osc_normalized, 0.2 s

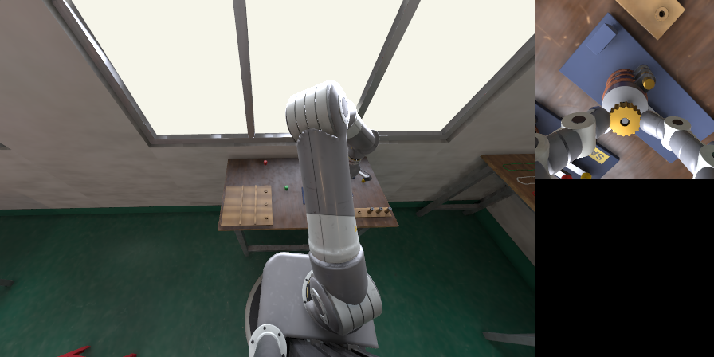R 542 -131 874, 0 0 -100, -71 71 0, 26, tips 0 -25 175, 30 102 174, 0 23 177, -30 95 176. Base. Camera 13 165 1595, 59 6 -81, 10 -100 0

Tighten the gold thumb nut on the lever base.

[0.002, 0.000, 0.000, 0.000, 0.001, -0.083, 0.85, 0.000, 0.000, 0.000, 0.000, 0.000, 0.000, 0.000, 0.000, 0.000, 0.000, 0.000, 0.000, 0.000, 0.000, 0.000]
